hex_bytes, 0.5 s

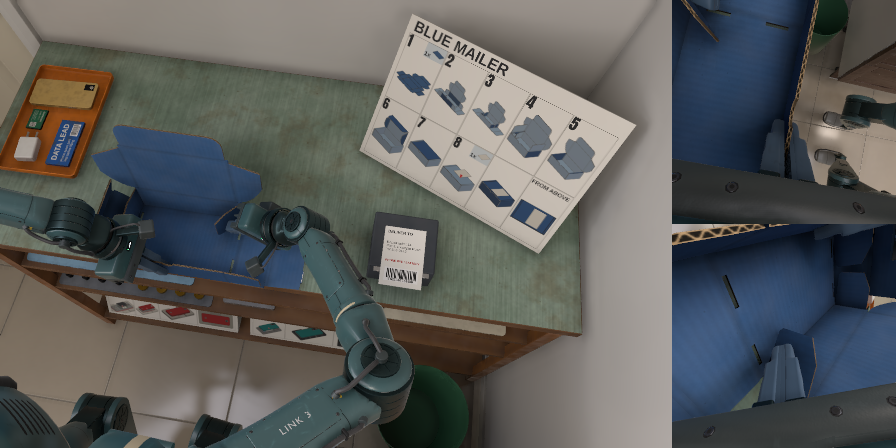R -188 946 407, -71 65 29, -65 -75 10, 0. L -319 951 326, 42 91 -4, -16 2 -99, 3. Base. Camera 984, 1 92 40, 100 -1 0

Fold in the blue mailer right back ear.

7358828C4800800800FFF800800800800800800FFF800800800
